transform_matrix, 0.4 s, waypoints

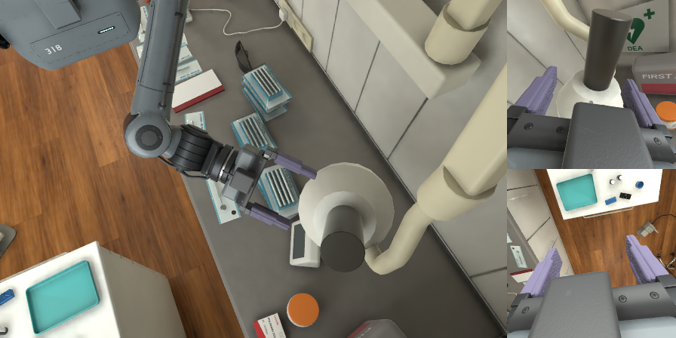R 518 -444 561, 0 0 -100, 0 -100 0, 94. L 696 276 461, 73 65 -21, 42 -67 -61, 94. Camera 869 159 1039, -40 11 -91, 41 91 -7
right matrix: 1.000 0.000 0.000 0.518 0.000 -1.000 -0.001 -0.444 0.000 0.001 -1.000 0.561; gripper: 0.094
left matrix: 0.537 0.421 0.732 0.696 -0.359 -0.671 0.649 0.276 0.764 -0.611 -0.209 0.461; gripper: 0.094

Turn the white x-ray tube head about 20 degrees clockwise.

right matrix: 1.000 0.000 0.000 0.517 0.000 -1.000 0.000 -0.444 0.000 0.000 -1.000 0.561
left matrix: 0.433 0.561 0.706 0.756 -0.393 -0.587 0.708 0.271 0.812 -0.583 -0.033 0.453
